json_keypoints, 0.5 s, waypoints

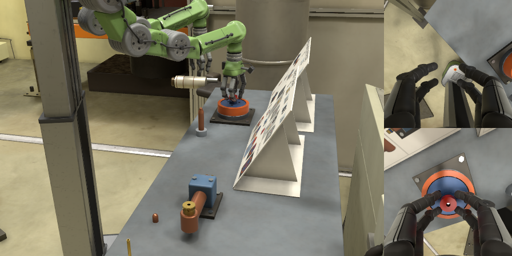R 520 140 91, 0 -1 -100, -66 -75 1, 25, tips 19 -20 147, 18 21 147, -18 21 147, -18 -21 147. L 410 387 140, 0 0 -100, 43 -90 0, 40, tips 18 28 147, 18 -28 146, -18 -28 146, -18 27 146. Base. Camera 243 -1494 699, 6 91 -41, 100 -8 -2
{"right": {"points": [519.9, 141.3, 210.5, 534.5, 157.3, 90.4, 504.7, 123.7, 90.7], "thumb": [18.7, -20.4, 146.7], "index": [18.4, 20.6, 146.6], "middle": [-18.4, 20.8, 146.9], "ring": [-18.4, -20.8, 146.8]}, "left": {"points": [410.0, 388.0, 260.2, 422.7, 360.4, 140.3, 396.8, 414.5, 140.0], "thumb": [18.4, 28.2, 146.7], "index": [18.4, -27.8, 146.5], "middle": [-18.4, -27.7, 146.3], "ring": [-18.4, 27.4, 146.5]}, "base": [0.0, 0.0, 0.000]}

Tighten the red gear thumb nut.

{"right": {"points": [520.1, 140.6, 210.5, 511.4, 161.6, 90.6, 528.5, 120.0, 90.5], "thumb": [18.7, -21.0, 146.3], "index": [18.4, 20.9, 146.3], "middle": [-18.4, 21.2, 146.6], "ring": [-18.4, -21.2, 146.5]}, "left": {"points": [409.9, 387.8, 260.2, 422.7, 360.2, 140.3, 396.6, 414.6, 140.1], "thumb": [18.4, 28.9, 146.9], "index": [18.4, -28.3, 146.7], "middle": [-18.4, -27.4, 146.4], "ring": [-18.4, 27.1, 146.0]}}
